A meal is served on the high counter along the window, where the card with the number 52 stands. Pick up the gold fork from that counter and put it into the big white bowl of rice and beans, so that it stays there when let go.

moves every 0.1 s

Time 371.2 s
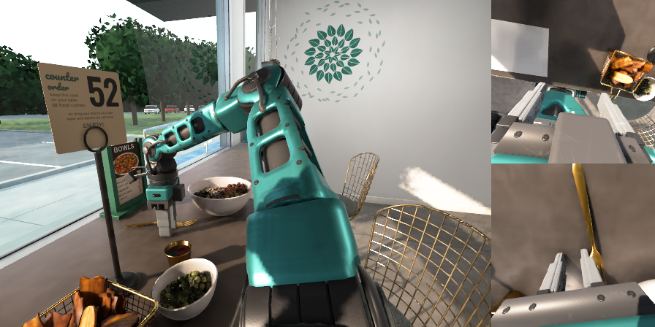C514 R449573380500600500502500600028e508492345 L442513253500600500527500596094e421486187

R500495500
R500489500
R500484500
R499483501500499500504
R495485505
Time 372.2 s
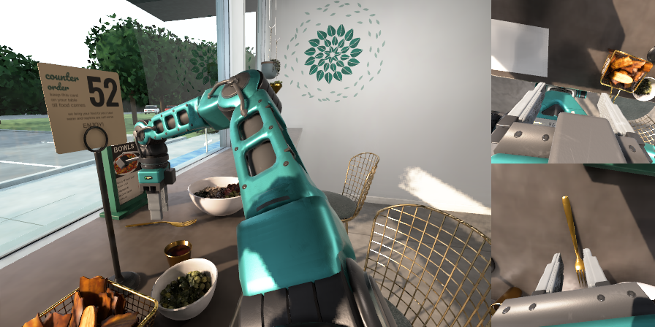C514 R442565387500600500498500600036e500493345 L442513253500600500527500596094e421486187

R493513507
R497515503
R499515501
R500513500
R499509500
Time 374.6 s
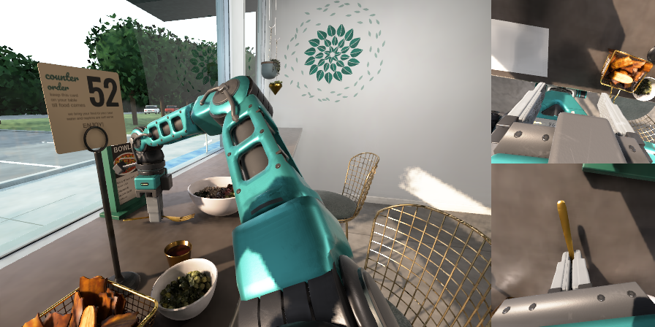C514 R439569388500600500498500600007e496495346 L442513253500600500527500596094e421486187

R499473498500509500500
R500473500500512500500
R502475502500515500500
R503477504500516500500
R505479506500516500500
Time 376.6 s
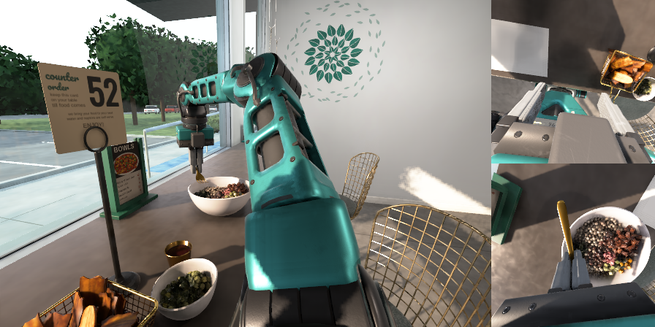C514 R463542411495599513593500536007e507488342 L442513253500600500527500596094e421486187

R521507514503516501500
R521508513503516501500
R520509512503515500500e505499499
R519509510502514500500e504499498
R517507507502512500500
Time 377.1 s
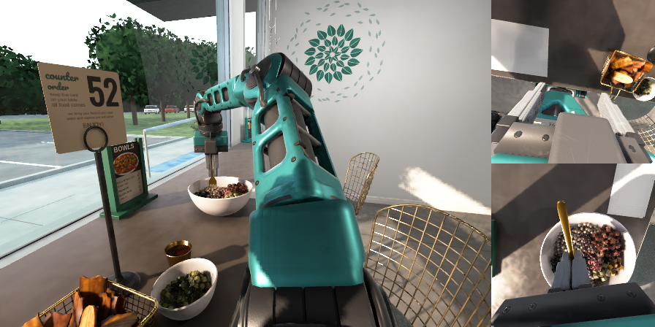C514 R474546417498598519600500508007e511488342 L442513253500600500527500596094e421486187

R514506506502510500500
R510505504502507500500
R507504502501504500500
R504502501500502500500
hold
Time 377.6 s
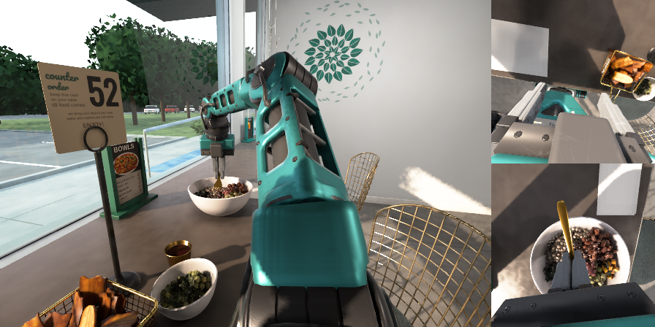C514 R479549419500598521600500498007e512488342 L442513253500600500527500596094e421486187

hold
hold
R499503499
R500507499
R500511499
R500511498
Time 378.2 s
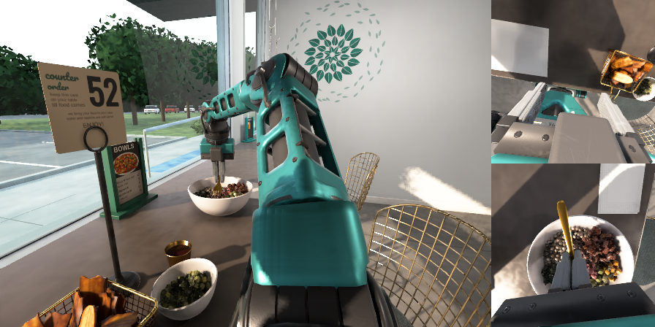C514 R478551418500598521600500498007e513488342 L442513253500600500527500596094e421486187

R500510498
R500509499
R500507499
R500505500
R500502500
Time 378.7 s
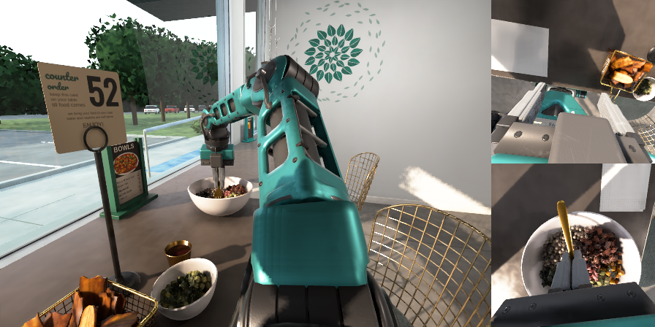C514 R478556418500598521600500498007e513489343 L442513253500600500527500596094e421486187

hold
hold
hold
hold
R500501500
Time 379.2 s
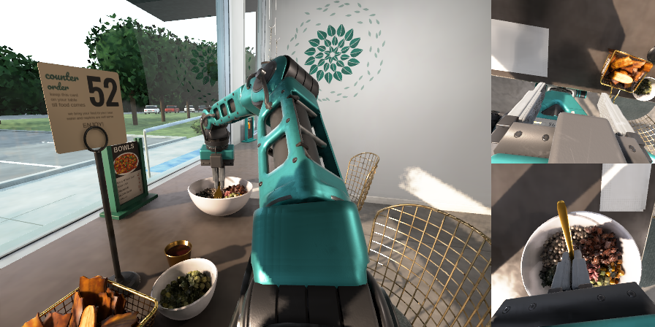C514 R478556418500598521600500498007e513489343 L442513253500600500527500596094e421486187

R501502500
hold
R500501500
hold
hold
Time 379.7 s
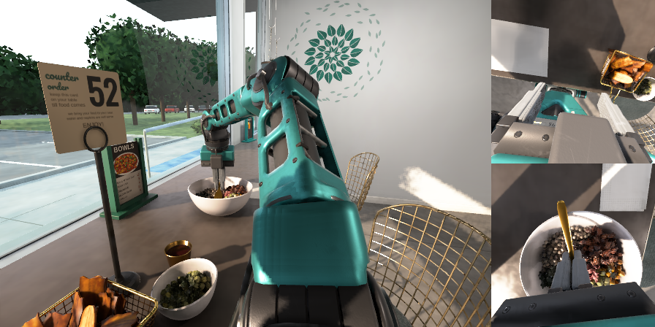C514 R478557418500598521600500498007e513489343 L442513253500600500527500596094e421486187

hold
hold
hold
R500500500500500500517
hold
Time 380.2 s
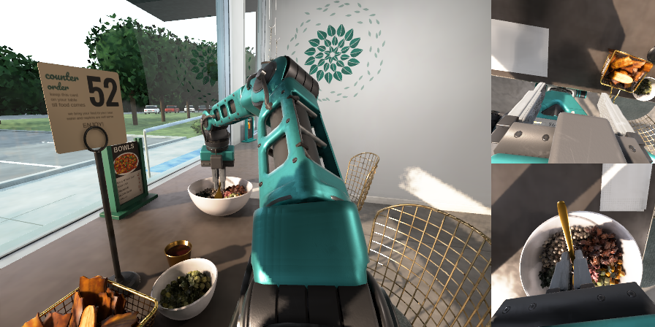C514 R478557418500598521600500498010e513489343 L442513253500600500527500596094e421486187

hold
hold
R500499499
R500495499
R500489499500500500508
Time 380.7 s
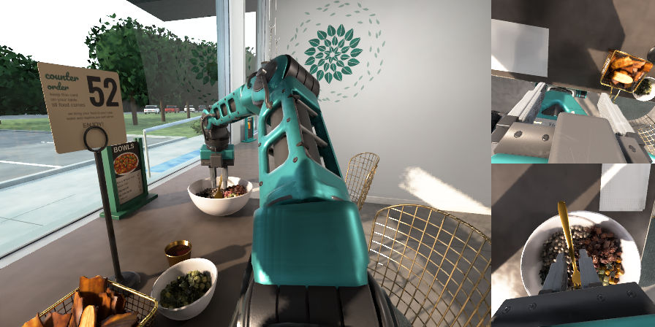C514 R478555417500598521600500498024e514488343 L442513253500600500527500596094e421486187

R499480497
R499473495500500500522
R499466494
R499463494500500500519
R499462494
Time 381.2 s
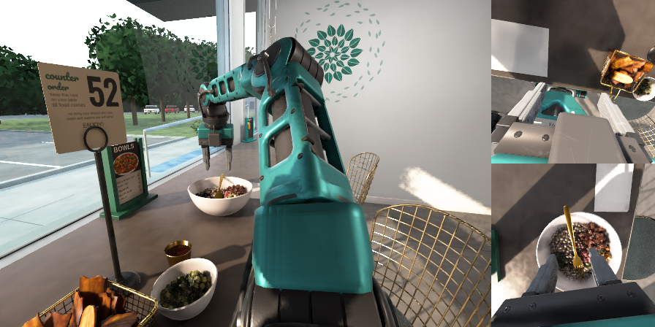C514 R478538415500598521600500498059e513484339 L442513253500600500527500596094e421486187

R499463494500500500516
R499468494
R499475495
R499486498
hold
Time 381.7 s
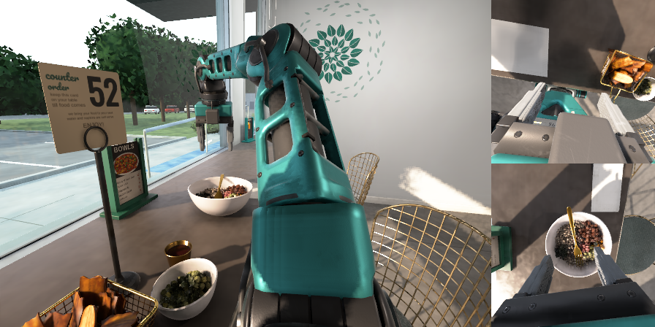C514 R477525412500598521600500498070e512480336 L442513253500600500527500596094e421486188

hold
hold
hold
hold
hold
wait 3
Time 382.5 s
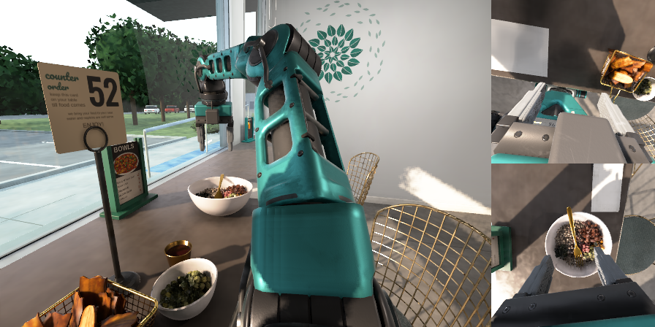C514 R477525412500598521600500498070e511480336 L442513253500600500527500596094e421486187

hold
hold
hold
hold
hold
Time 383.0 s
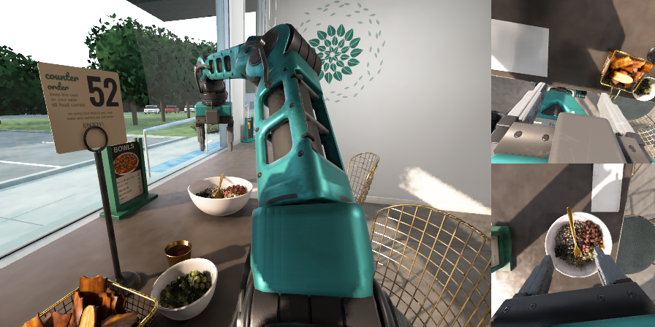C514 R477525412500598521600500498070e511480336 L442513253500600500527500596094e421486187

hold
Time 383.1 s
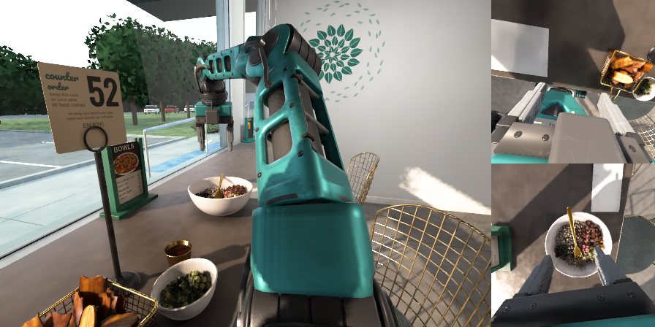C514 R477525412500598521600500498070e511480336 L442513253500600500527500596094e421486187

hold
hold
hold
hold
hold
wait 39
done
